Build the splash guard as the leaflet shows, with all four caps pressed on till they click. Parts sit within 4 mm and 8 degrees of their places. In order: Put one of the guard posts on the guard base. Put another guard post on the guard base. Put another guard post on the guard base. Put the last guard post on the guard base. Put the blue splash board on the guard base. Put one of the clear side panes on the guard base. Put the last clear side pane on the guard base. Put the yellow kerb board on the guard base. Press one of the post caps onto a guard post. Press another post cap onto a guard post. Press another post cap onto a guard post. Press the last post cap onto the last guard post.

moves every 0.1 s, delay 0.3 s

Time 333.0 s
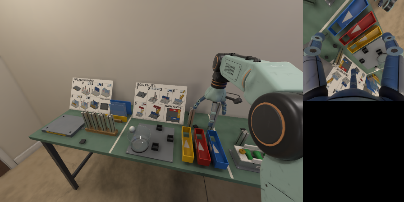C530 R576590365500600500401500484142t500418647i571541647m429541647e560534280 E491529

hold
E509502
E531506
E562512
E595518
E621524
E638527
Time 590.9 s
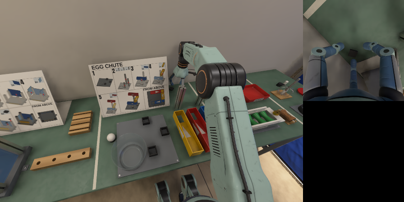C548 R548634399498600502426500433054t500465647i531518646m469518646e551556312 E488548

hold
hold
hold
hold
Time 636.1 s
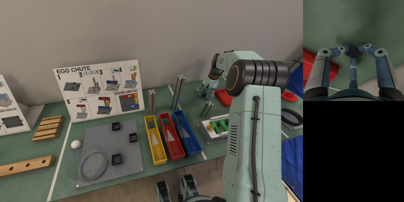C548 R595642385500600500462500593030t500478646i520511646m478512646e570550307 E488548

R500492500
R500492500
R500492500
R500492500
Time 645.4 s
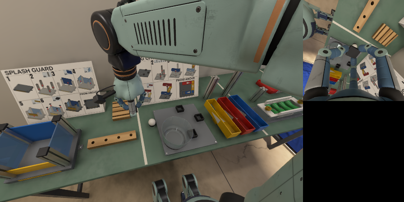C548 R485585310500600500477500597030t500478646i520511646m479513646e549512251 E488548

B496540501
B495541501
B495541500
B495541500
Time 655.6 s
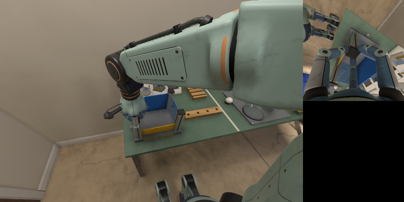C548 R486604310500600500480500598028t500479645i519510645m479511645e546513254 E488548

R500497500t500504498i493496497m507497497
R500497500t500504499
Rt500504499i494497498m506497498
hold
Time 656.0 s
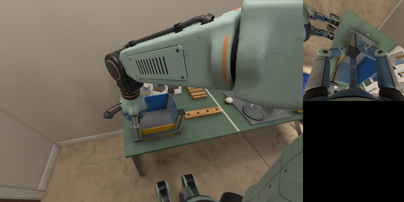C548 R486603310500600500480500598030t500478646i520511646m478512646e547513254 E488548

Rt500504499
Rt500503499m505498498
Ri494497498
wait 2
R500500500t500506498i491495496m509496497
R500501500t500507497i489494495m510495496
R500502500t500508497
R500503500t500507497m510495496
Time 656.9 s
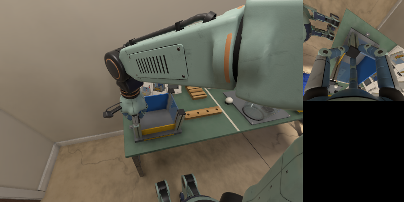C548 R486602310500600500480500598030t500478646i520511646m478512646e547512253 E488548

R500504500
R500503500
R500503499
R500504499
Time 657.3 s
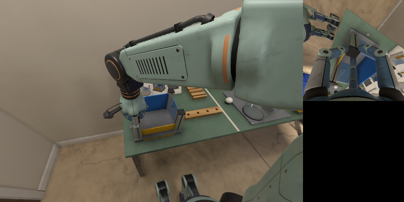C548 R486603310500600500480500598029t500479646i520510646m478511646e546513254 E488548

hold
hold
R500502500t500505498i492496497m508496497
R500501500t500502499i497499499m503499499
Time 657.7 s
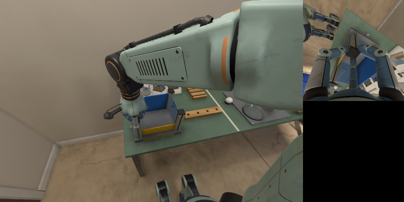C548 R486603310500600500480500598030t500478646i520511646m478512646e546513254 E488548

Rt500499500i501501500m499501500
Rt500497500i503501500m497502500
Rt500495500i504502500m496502500
Rt500487500i510507500m490506500
Rt500489501i508506501m493505501
Rm496503501
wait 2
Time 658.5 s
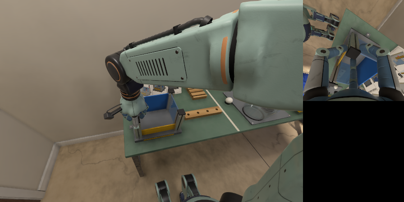C548 R486604310500600500480500598047t500469646i527515646m471516646e546513254 E488548

R500492500t500488500i510506500m491506500
R500484500t500476500i521512500m480512500
R501475499t500467500i529517500m471517500
R504470499t500463499i530518500m470517500
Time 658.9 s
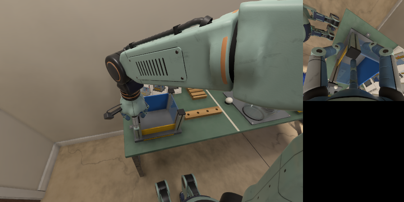C548 R486603310500600500480500598058t500462647i532518647m468518647e547512253 E488548

R507468499t500476500i523513499m477513499
R510470500
R515474500t500497500
R521479500
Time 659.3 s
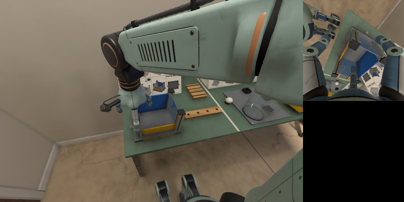C548 R488590309500600500480500598139t500420647i566539648m433538648e550512250 E488548

R527485499
R531490499t500501500
R533492499t500501500
R534493499
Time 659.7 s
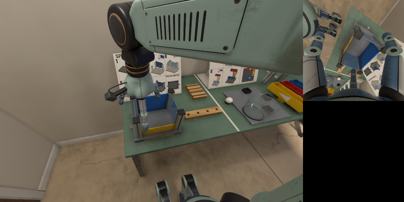C548 R496581309499600500480500598142t500417647i571541647m429541647e555510245 E488548

R534493499
R534493499
R534493499
R534493499
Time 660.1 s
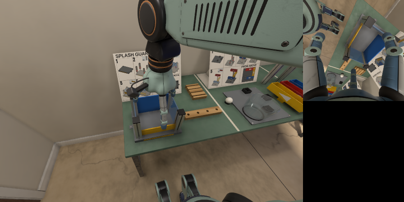C548 R511577309499600500480500598142t500418647i571541647m429541647e560510236 E488548

R534493499
R534493498
R533493498
R534494498
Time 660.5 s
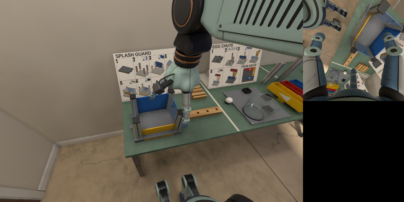C548 R526574308499600500480500598142t500418647i571541647m429541647e560510228 E488548

R534493499499501499500
R532493500
R525495501
R516497500
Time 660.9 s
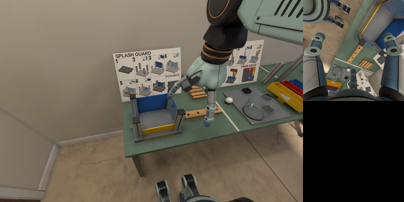C548 R541571307499600499480500598142t500418647i571541647m429541647e555510222 E488548

R509498500
R505499500
hold
hold
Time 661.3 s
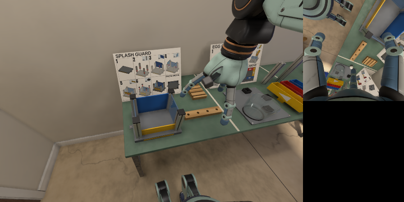C548 R549570307499600499481501598142t500418647i571541647m429541647e551510221 E488548

hold
hold
hold
hold
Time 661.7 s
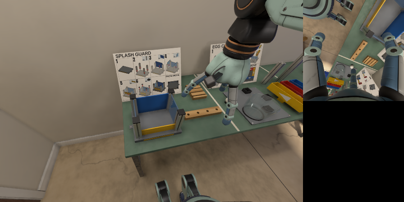C548 R550570307500600499481501598142t500418647i571541647m429541647e551510221 E488548

hold
hold
hold
hold
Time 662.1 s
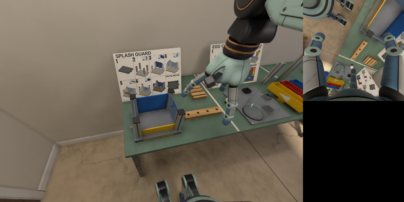C548 R550570307500600499481501598142t500418647i571541647m429541647e551510221 E488548

hold
hold
hold
hold
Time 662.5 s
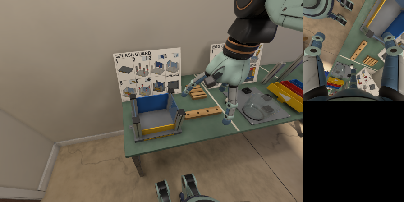C548 R550570307500600499481501598142t500418647i571541647m429541647e551510221 E488548

done
